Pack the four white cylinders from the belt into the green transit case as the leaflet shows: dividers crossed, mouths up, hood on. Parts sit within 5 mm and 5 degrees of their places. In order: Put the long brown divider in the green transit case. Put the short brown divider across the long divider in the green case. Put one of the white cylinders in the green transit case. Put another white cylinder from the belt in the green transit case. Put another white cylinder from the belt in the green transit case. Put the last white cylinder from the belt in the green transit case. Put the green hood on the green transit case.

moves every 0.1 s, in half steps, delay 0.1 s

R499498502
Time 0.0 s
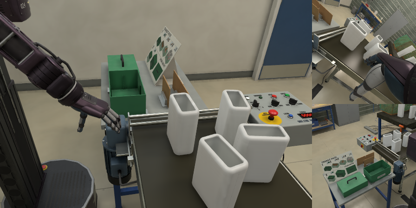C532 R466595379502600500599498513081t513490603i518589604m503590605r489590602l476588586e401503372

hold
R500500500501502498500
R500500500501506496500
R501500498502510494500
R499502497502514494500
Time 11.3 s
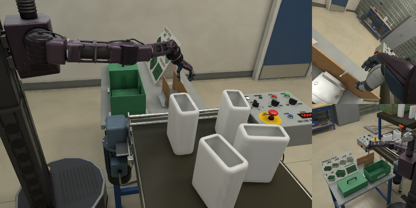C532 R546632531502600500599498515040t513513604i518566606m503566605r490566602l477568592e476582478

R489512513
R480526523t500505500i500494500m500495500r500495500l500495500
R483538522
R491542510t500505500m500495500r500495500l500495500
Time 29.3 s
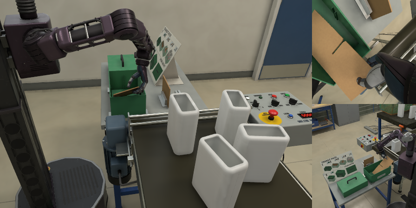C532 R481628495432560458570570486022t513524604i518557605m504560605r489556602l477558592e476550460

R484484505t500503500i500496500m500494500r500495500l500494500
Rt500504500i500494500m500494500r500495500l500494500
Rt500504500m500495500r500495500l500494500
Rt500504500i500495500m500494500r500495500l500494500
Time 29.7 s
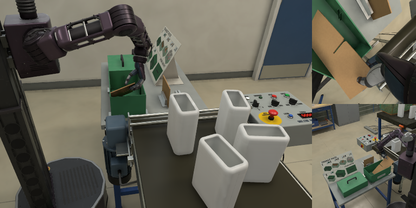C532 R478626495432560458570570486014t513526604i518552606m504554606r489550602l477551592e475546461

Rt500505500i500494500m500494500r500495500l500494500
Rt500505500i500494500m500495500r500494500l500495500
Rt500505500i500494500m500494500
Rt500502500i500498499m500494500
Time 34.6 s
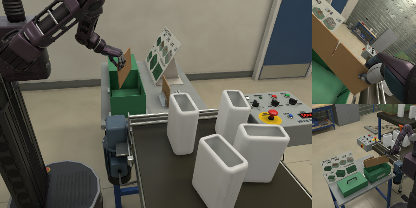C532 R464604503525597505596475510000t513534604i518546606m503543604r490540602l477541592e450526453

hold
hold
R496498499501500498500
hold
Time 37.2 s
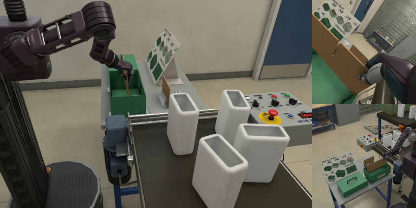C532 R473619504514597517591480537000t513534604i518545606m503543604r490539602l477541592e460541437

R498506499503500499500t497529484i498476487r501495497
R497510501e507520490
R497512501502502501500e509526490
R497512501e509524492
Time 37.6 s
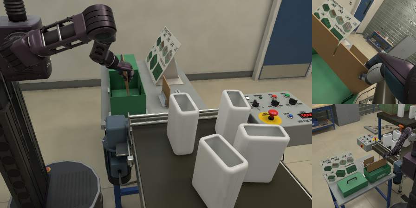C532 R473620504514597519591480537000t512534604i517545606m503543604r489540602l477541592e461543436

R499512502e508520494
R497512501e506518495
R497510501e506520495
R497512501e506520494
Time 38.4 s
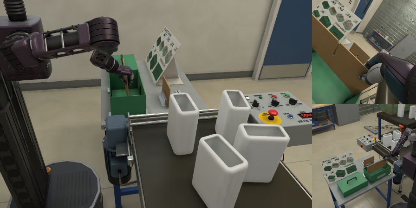C532 R473625504514597519591480536000t512534604i517545606m503543604r489540602l477541592e463551435

hold
R497514501e506526495
R497530503e511548493
R499542502e511556491
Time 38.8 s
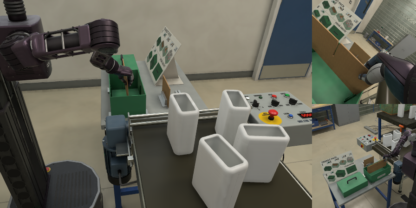C532 R472627504514597519591480536000t512534604i517545606m503543604r489540602l477541592e464552434

R499542502m501493496r501496498e508544501
R497538501
R497532501500500500500
R497520501
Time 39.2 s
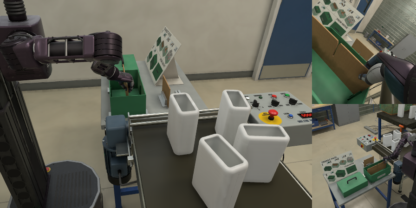C532 R472635504514597519591480536000t512534604i517545606m502543604r489540602l477541592e465561434

hold
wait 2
Rt496522489i499480490m502495497r501497499
R499498504t496516493i499484492m502497498r501498499
R496498513t497512495i499486494m501499499
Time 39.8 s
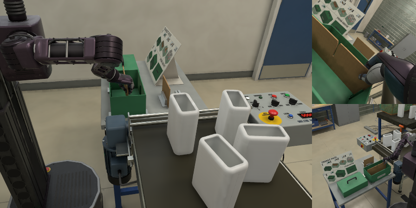C532 R472636504514597519591480536000t512534604i517545606m503543604r489540602l477541592e466564434

R495498523t497510496i499488495m500501500r500498499
R492500533t498509497i499490496m500502501r500499500
R492500537t501508498i502492498
R493504529t505508498i500494498e502500526
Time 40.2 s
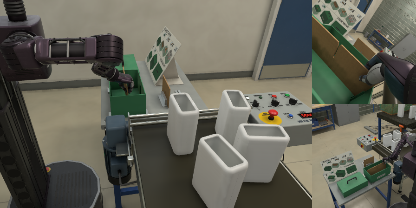C532 R472636506514597518591480536001t508531604i517545606m504544604r490540602l477541592e466564438

R496510518t508509498
R498522506t505508498i500495498
R496534501t502506498
R496536501i500497499
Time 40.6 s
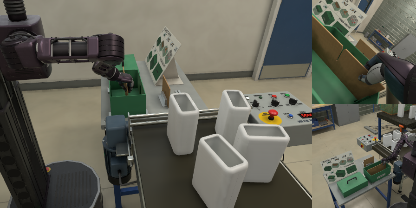C532 R472638510514597518591480536001t511531605i517543605m504545605r490539602l477541592e466566441

R497532501
R497526503t501506499
R499518504
hold
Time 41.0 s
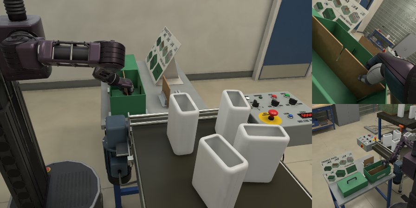C532 R472645510514597519591480536002t512531605i518545606m504545605r490539602l477541592e467572442

hold
R499500502
Rt502506498
hold
hold
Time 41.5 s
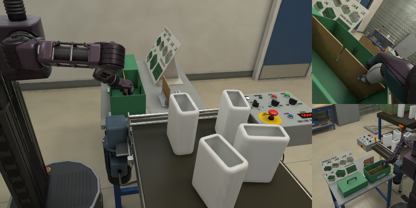C532 R472646510514597519591480536002t512531605i518545606m504545605r490539602l477541592e467572442

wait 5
Rt501503499i500498499
Rt500499500i500501500r500501500
Rt500498500i500503500m500503500r500503500l500503500
Rt500496500i500505500m500505500r500505500l500504500
Rt500489499i500514499m500512500r500521502l500517500
Rt500484500i500518500m500518501r500521501l500522500
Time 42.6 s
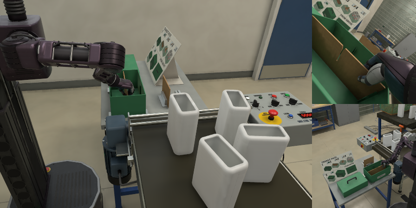C532 R472646510514597519591480536006t512528605i518547606m504547604r490542602l477543592e467572442

Ri500516500r500517500l500519500
Ri500509500l500510500
Rr500505499l500505499
Rt501499500
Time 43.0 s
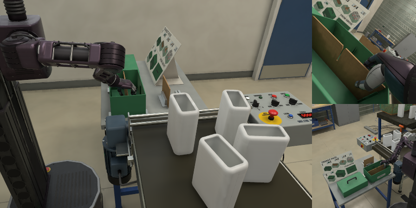C532 R472646510514597519591480536039t512513605i518565606m504564605r490562603l476565592e467572442

hold
Ri500499500
R497498501
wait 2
R497494501
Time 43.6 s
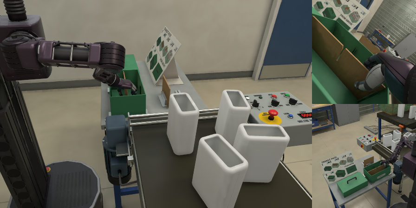C532 R472646510514597519591480536040t513512605i518565606m504565605r490566602l477567591e467572441

R497470501
R499440504
R505412506499500502500e494424492
R516402509497502503500e490412493
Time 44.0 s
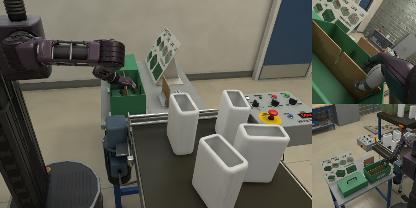C532 R472640510514597519591480536040t513512605i518565606m504565605r490566602l477567591e467568440

R546420521494506505500e488424505
R574450532492512506500e491450522
R598474542491514508500e494470540
R605488546489514507500e496486553
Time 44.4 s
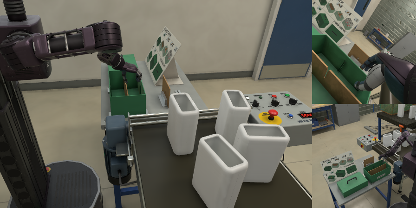C532 R478626512512598516592483534040t513512605i518565606m504565605r490566602l477567591e465554441

R606494548489514507500e500514559
R604496550489516507500e505548556
R604502548491516508500e504564560
R602508543491514508500
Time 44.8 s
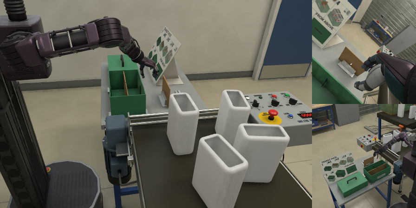C532 R499623521507599508596491526040t513512605i518565606m504565605r490566602l477567591e465556452

R595514538492512504500
R583520537493510502500
R557532526496506501500
R525546512e484562545
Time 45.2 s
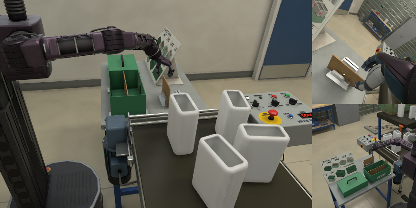C532 R520625530502600502599498516040t513512605i518565606m504565605r490566602l477567591e463568468

R504540501e494546513
Re499524502
R498506499
hold
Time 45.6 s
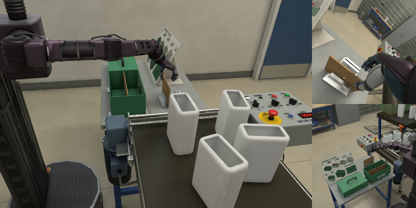C532 R524632531501600501599498515040t513512605i518565606m504565605r490566602l477567591e460577473

hold
R498516499e501524498
R499532497498502499500t500506500i500494500m500495500r500495500l500493500e495536503
R499542497e491542508
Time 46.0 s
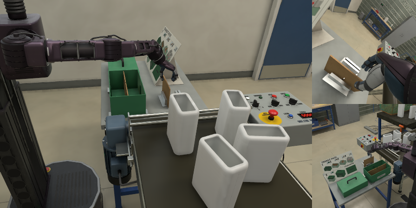C532 R524633532502600501599498515040t513512605i518565606m504565605r490566602l477567591e460578474

R498540499i500494500m500495500r500495500l500494500e489536509
R497538501i500499500m500498500r500496500e487536508
R497534501t500509498i500494499m500497499e488532511
R497522501t500503500i500499500m499498500l500499500
